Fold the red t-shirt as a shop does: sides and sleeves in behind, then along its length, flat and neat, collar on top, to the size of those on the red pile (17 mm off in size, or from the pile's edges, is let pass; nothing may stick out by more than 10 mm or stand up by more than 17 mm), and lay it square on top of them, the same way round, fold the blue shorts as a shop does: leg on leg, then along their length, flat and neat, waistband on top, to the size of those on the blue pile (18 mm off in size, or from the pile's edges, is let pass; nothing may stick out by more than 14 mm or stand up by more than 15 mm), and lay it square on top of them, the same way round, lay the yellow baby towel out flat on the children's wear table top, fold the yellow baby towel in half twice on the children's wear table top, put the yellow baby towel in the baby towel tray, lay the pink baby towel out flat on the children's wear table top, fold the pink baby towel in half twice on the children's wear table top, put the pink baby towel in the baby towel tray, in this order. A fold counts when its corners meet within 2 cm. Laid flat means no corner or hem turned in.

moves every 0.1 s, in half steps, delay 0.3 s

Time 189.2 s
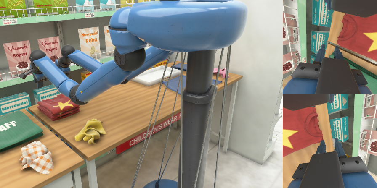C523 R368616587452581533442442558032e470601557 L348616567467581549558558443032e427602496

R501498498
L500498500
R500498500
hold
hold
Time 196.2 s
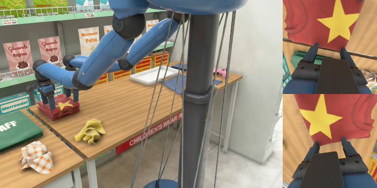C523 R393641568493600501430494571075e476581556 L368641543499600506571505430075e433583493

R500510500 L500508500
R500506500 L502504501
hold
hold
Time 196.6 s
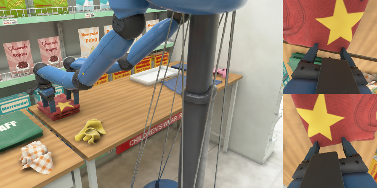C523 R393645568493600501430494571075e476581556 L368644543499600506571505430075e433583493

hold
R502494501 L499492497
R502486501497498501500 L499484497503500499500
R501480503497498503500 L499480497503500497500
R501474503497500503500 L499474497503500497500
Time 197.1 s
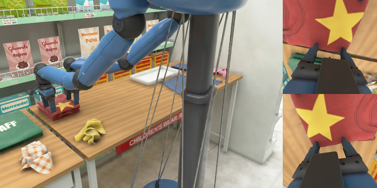C523 R393645568493600501430494571075e477581556 L368644543499600506571505430075e433583493

R502468501496500505500 L498468499504500495500
R502464501496500505503 L500466500506500496503
R502460501500500506500 L500460500506500500500
R499456502504500508508 L500458500508500503508
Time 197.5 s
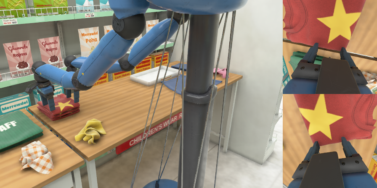C523 R393640569491600499429494570075e479583557 L368639542501600509571505430075e432582492

R499454502508500509500 L500454500510500508500
R499452502509500510504 L499450502509500510512
R497450501509500510500 L499450504509500510500
R497452503509500510507 L497452503509500510507
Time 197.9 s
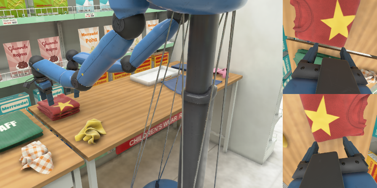C523 R393629569484599501430488570083e481585556 L367629543499599515571511430083e433584490

R497456503509500510500 L495456503509500510500
R497458503508500507500 L497458503508500507500
R497462503506500506500 L497462503506500506500
R495468503506500506500 L497468503506500506500
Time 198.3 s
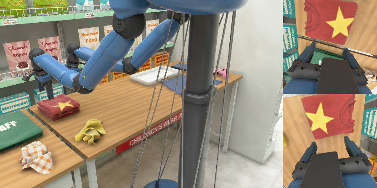C523 R393620570477597507431479569094e482587555 L367619543493597522570521431094e435586488

R499482502 L499482502
L500494500
R500500500
hold
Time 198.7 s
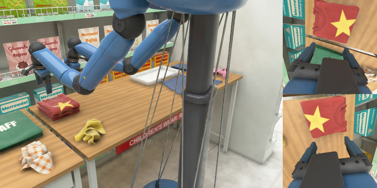C523 R392612570473595512432472568094e482586554 L366611544488596527569527433094e435586488

R497502501500500500489 L499502502500500500489
R491512508 L492512512
R482522517502500501474 L484524522499500502474
R475532525 L478532528499500504500
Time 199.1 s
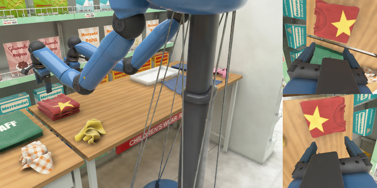C523 R392612571473595512432472568094e482586554 L366611544488596527569527433094e435586488

R471536528504502499467 L473538531501500504460
R470540528 L473542531501498504460
R470542528504500501475 L473542531501498504460
R471542528506500500500 L475542530500500506500
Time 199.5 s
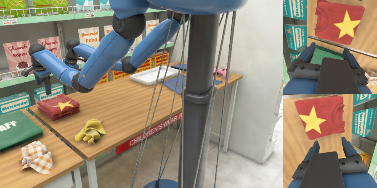C523 R387619576473595514432471568054e479584556 L361619550487596526568528432094e433583491

R472542526506502500473 L480542529500500506460
R478542520504502501500 L483542524500498506460
R484538516504500501485 L484540518500498506460
R490534509504500499500 L490538509499498504460
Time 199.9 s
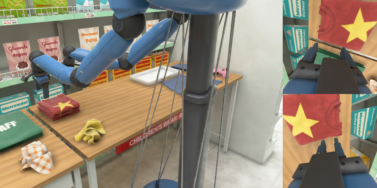C523 R381628581474595517432469567022e474578558 L356627556484595526567530433062e430579495

R494534504 L496532505
R497530501502500501500 L499530504
R499526502 L499526502
R499524502 L499522502
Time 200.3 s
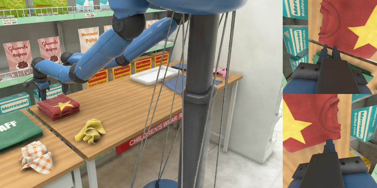C523 R378637584475595520433468567000e471574559 L353636559480595525567532433005e429576497

R499518502 L499518502
R498514499 L500514500
R498512499 L500512500
R497506501 L497506501
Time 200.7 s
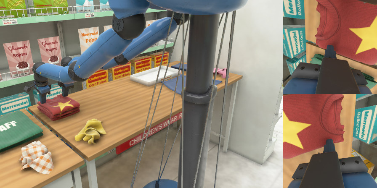C523 R377643585474594521433467566000e470573559 L353643560480595525567532433000e428574498

R497502503 L497500503
R496498505 L496498505
R496498505 L496498507
R494500504 L494500506
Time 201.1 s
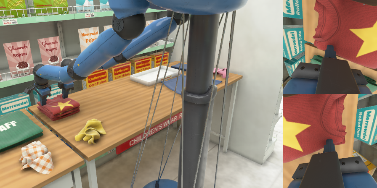C523 R377645585474594521433467566000e468570559 L353644560480595525567532433000e427572499

R496500505 L494500504
R497498503 L497498503
hold
R500500500
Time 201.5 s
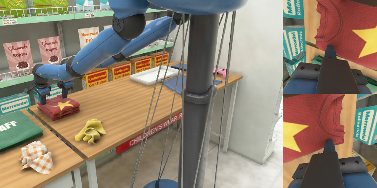C523 R376645586474594521433467566000e467568560 L351644562480595525567532433000e425568501

hold
hold
R502494501499500502500 L499494497502500501500
R503486503497500503500 L497486497503502499500
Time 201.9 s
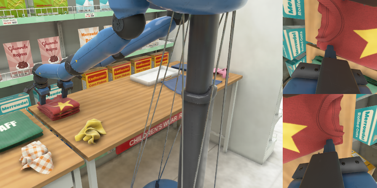C523 R375645586474594521433467566000e466567560 L351644562480595525567532433000e425568501

R503482503497500503500 L499482497503502497500
R503478503497498503500 L499476497503502497500
R506474502497498503500 L497476495503502497500
R506472502497498503514 L497472495504502495514
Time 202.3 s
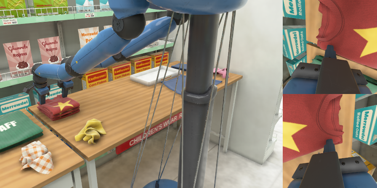C523 R376643587473594519433467567000e469571561 L351642562481594527567532433000e425569500

R504468499497498503509 L500468494503502497509
R505466497497498501520 L502464494503500499520
R510462491498500499500 L510462491501500498500
R518460483498500499525 L518460485499500497520
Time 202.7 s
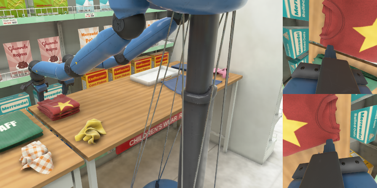C523 R377637587470594517433467567000e473576561 L350636561484594529567532433000e425571498

R523456476498500499500 L524456479499500497500
R526456473499500497527 L529456472499500497536
R527456469499500497500 L532458468
R530458466498500499509 L532458467499500497521
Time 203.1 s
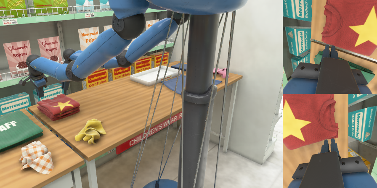C523 R380627584470594515433468567032e476580560 L353626557485594529568531433018e428577495

R530460466498500499500 L530460466
R532464468499500497506 L530462468498500499507
R527468471 L527468471
R521474475 L523474476499500497500
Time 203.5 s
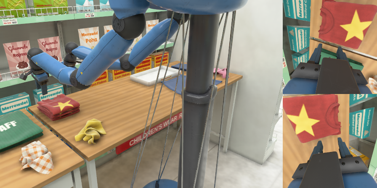C523 R387618576470595514433469567054e480585556 L360617550486595529568530433053e433583490

R513484485 L513486485
hold
hold
hold
